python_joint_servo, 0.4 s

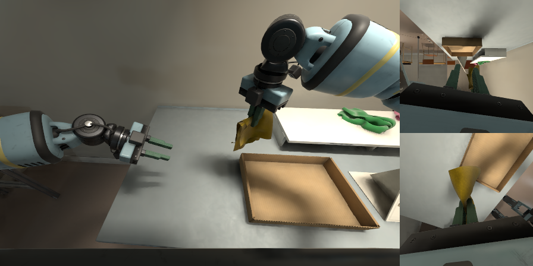R joints 119 35 -81 99 99 -102 120, 483 -157 295, 0 1 -100, -81 -59 0, 5. L joints 109 59 -104 114 -38 34 -85, 436 104 208, 1 -88 -47, 97 -10 21, 29. Torso joints 454. Base. Head 0 46. Camera 165 0 571, 70 0 -72, 0 -100 0
right.servo_j([2.070, 0.612, -1.419, 1.735, 1.725, -1.774, 2.092])
right.gripper.move(0.005)
left.servo_j([1.910, 1.021, -1.812, 1.997, -0.661, 0.589, -1.477])
left.gripper.move(0.029)
torso.move(0.454)
base.move(0.000, 0.000, 0.000)
head.move(-0.001, 0.798)

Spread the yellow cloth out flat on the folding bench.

right.servo_j([2.102, 0.460, -1.419, 1.584, 1.732, -1.791, 2.313])
right.gripper.move(0.004)
left.servo_j([1.821, 1.022, -1.767, 2.044, -0.570, 0.373, -1.403])
left.gripper.move(0.026)
